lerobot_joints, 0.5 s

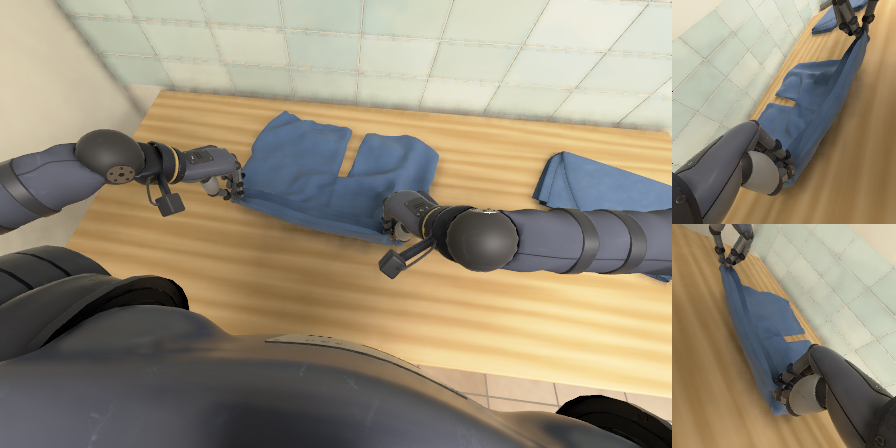R joints 73 40 -99 141 -151 72 -108, 359 -32 931, 5 4 -100, 79 61 6, 0, tips 15 39 124, 21 52 126, 3 48 126, -12 47 122, -28 49 109. L joints -49 75 31 137 65 -44 7, 367 296 931, 5 -3 -100, -83 55 -6, 0, tips 16 -37 123, 22 -51 126, 5 -46 125, -12 -47 122, -28 -49 109. Torso joints 719. Base. Head 14 63. Camera 112 16 1410, 44 11 -89, 25 -97 0
{"right_j1.pos": 73.3, "right_j2.pos": 39.8, "right_j3.pos": -98.8, "right_j4.pos": 140.6, "right_j5.pos": -151.2, "right_j6.pos": 72.2, "right_j7.pos": -108.4, "right_grip.pos": 0, "right_thumb_x.pos": 15.4, "right_thumb_y.pos": 39.0, "right_thumb_z.pos": 123.9, "right_index_x.pos": 21.4, "right_index_y.pos": 51.7, "right_index_z.pos": 126.1, "right_middle_x.pos": 3.3, "right_middle_y.pos": 47.7, "right_middle_z.pos": 125.9, "right_ring_x.pos": -12.4, "right_ring_y.pos": 47.0, "right_ring_z.pos": 122.0, "right_little_x.pos": -27.7, "right_little_y.pos": 48.5, "right_little_z.pos": 109.4, "left_j1.pos": -48.9, "left_j2.pos": 74.8, "left_j3.pos": 30.9, "left_j4.pos": 136.8, "left_j5.pos": 65.2, "left_j6.pos": -44.3, "left_j7.pos": 6.5, "left_grip.pos": 0, "left_thumb_x.pos": 16.2, "left_thumb_y.pos": -37.2, "left_thumb_z.pos": 123.2, "left_index_x.pos": 21.8, "left_index_y.pos": -50.8, "left_index_z.pos": 125.8, "left_middle_x.pos": 4.8, "left_middle_y.pos": -46.4, "left_middle_z.pos": 125.1, "left_ring_x.pos": -12.5, "left_ring_y.pos": -47.0, "left_ring_z.pos": 121.9, "left_little_x.pos": -27.6, "left_little_y.pos": -49.2, "left_little_z.pos": 109.2, "t1.pos": 718.8, "forward.pos": 0.0, "left.pos": 0.0, "turn_left.pos": 0.0, "pan.pos": 14.2, "tilt.pos": 63.0}

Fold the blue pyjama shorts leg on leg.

{"right_j1.pos": 72.8, "right_j2.pos": 39.6, "right_j3.pos": -99.5, "right_j4.pos": 141.1, "right_j5.pos": -152.3, "right_j6.pos": 72.6, "right_j7.pos": -108.1, "right_grip.pos": 0, "right_thumb_x.pos": 20.5, "right_thumb_y.pos": 75.3, "right_thumb_z.pos": 104.0, "right_index_x.pos": 18.5, "right_index_y.pos": 27.3, "right_index_z.pos": 114.0, "right_middle_x.pos": 4.7, "right_middle_y.pos": 36.9, "right_middle_z.pos": 119.1, "right_ring_x.pos": -12.4, "right_ring_y.pos": 46.9, "right_ring_z.pos": 122.0, "right_little_x.pos": -27.6, "right_little_y.pos": 48.5, "right_little_z.pos": 109.4, "left_j1.pos": -49.5, "left_j2.pos": 73.5, "left_j3.pos": 31.2, "left_j4.pos": 137.1, "left_j5.pos": 64.9, "left_j6.pos": -44.8, "left_j7.pos": 5.2, "left_grip.pos": 0, "left_thumb_x.pos": 20.4, "left_thumb_y.pos": -71.2, "left_thumb_z.pos": 105.3, "left_index_x.pos": 18.0, "left_index_y.pos": -27.0, "left_index_z.pos": 114.2, "left_middle_x.pos": 5.0, "left_middle_y.pos": -36.0, "left_middle_z.pos": 118.9, "left_ring_x.pos": -12.5, "left_ring_y.pos": -47.0, "left_ring_z.pos": 121.9, "left_little_x.pos": -28.0, "left_little_y.pos": -49.7, "left_little_z.pos": 109.2, "t1.pos": 720.0, "forward.pos": 0.0, "left.pos": 0.0, "turn_left.pos": 0.0, "pan.pos": 14.2, "tilt.pos": 63.0}
